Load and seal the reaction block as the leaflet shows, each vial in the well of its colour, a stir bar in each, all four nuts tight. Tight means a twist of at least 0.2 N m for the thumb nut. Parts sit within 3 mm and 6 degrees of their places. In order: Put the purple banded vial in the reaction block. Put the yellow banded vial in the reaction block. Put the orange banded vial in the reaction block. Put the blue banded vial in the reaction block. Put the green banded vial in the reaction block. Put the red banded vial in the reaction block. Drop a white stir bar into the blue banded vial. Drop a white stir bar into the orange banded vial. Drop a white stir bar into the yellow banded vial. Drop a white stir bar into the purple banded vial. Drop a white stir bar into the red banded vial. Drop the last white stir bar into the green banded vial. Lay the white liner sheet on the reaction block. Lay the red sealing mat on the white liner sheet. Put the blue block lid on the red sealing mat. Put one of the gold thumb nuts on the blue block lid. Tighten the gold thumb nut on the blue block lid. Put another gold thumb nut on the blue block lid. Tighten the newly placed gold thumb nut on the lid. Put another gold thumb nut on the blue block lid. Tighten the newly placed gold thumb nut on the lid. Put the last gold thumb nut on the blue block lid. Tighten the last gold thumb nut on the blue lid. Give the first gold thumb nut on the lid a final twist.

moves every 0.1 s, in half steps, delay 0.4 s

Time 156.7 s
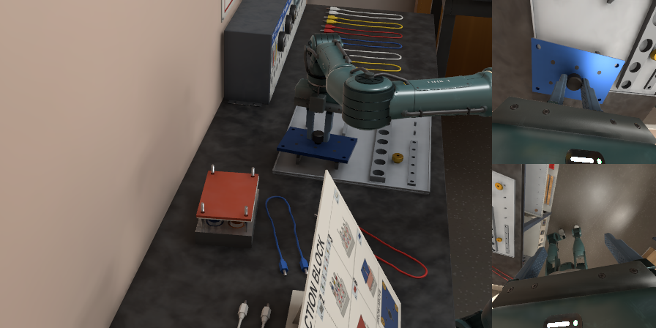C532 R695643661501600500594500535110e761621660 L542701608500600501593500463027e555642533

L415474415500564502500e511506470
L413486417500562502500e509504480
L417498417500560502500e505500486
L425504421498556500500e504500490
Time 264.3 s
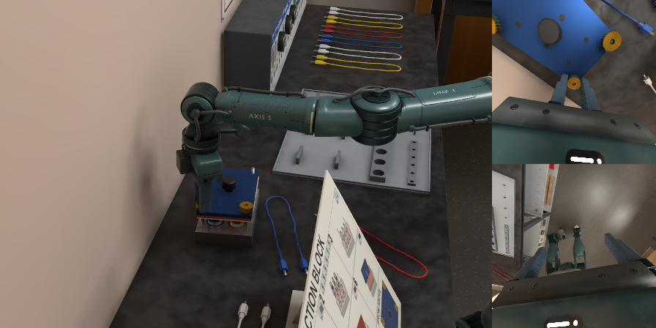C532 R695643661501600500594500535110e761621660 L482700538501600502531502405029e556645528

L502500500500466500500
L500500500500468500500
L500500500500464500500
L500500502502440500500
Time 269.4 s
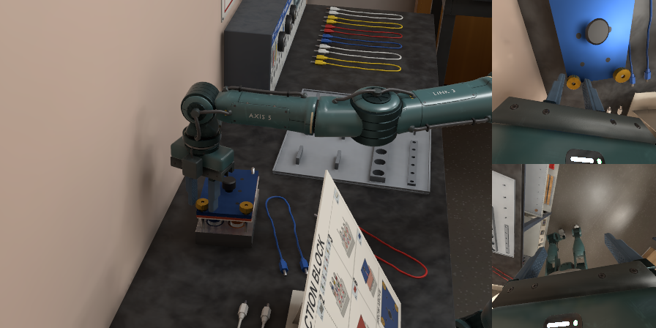C532 R695643661501600500594500535110e761621660 L482700538501600501588500452034e556645527

L502460506
L507450516
L517458537500502500500
L530474557
L545490574500504500500
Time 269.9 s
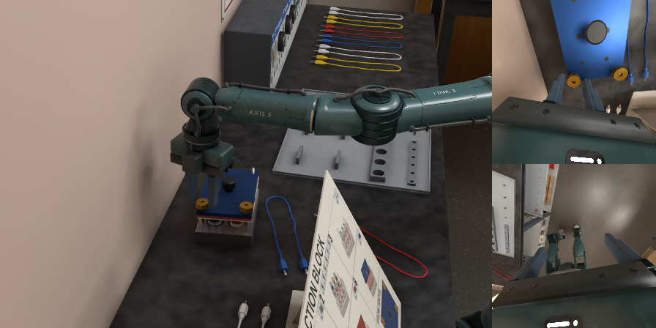C532 R695643661501600500594500535110e761621660 L482697538501600501588500452034e556644527

L558502592500504498500
L568514603502506498500
L570524607502510500500
L572528605502510500500
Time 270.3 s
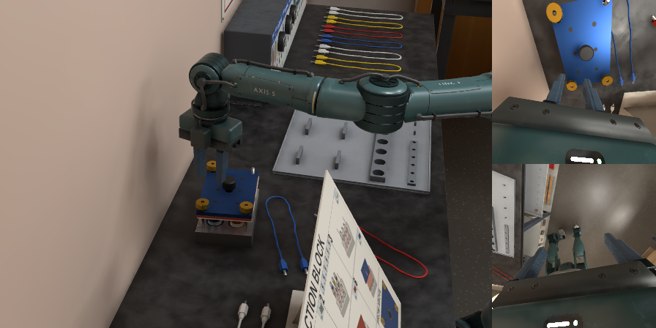C532 R695643661501600500594500535110e761621660 L487689547500600501587500451034e557637524

L574530605502512498500
L574530601500514498500
L576530599500514500500
L578528597502514500500
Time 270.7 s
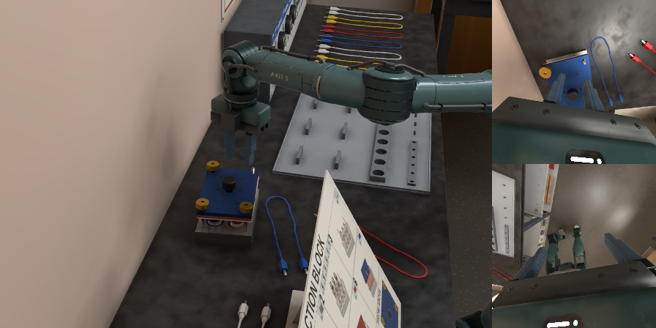C532 R695643661501600500594499535110e761621660 L501692569500600500584500446034e559631521

L578528597502516500500e492570548
L580528599500518500500
L580526599500518500500
L580524595500518498500
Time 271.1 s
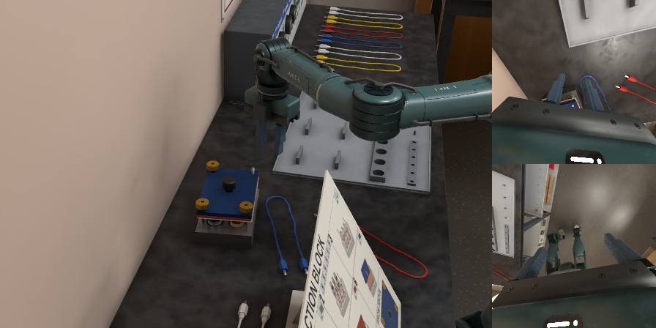C532 R695643661501600500594499535110e761621660 L517699591500600500578500438034e557642526

L580522595502518498500
L582520597502518500500
L584518597500520500500
L584514599500520500500
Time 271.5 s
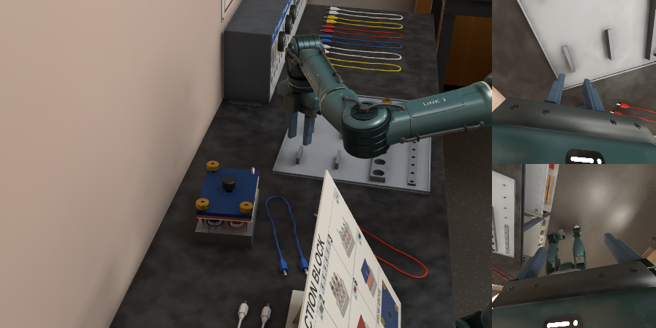C532 R695643661501600500594499535110e761621660 L535704612500600500570500428034e556658538

L582512597500518500500
L582510597500518500500
L584508597502518500500
L584504597502518500500
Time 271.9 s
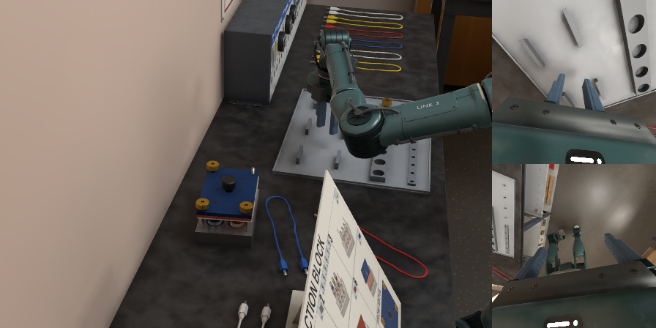C532 R695643661501600500594499535110e761621660 L553708633501600500558499419034e559669557

L582502597500518500500
L584498597500518500500
L580498593502516500500
L571496585502514500500
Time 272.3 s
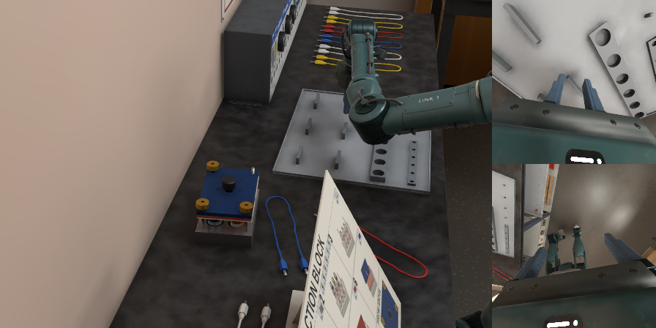C532 R695643661501600500594499535110e761621660 L571710654501600500547500412034e567673579

L559496572502512500500
L544496552502508500500
L527498533
L515498519500502500500
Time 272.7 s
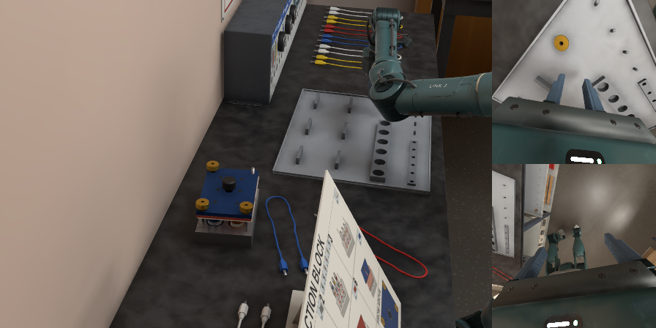C532 R695643661501600500594499535110e761621660 L588710675501600499535499406034e580671599

hold
hold
hold
hold
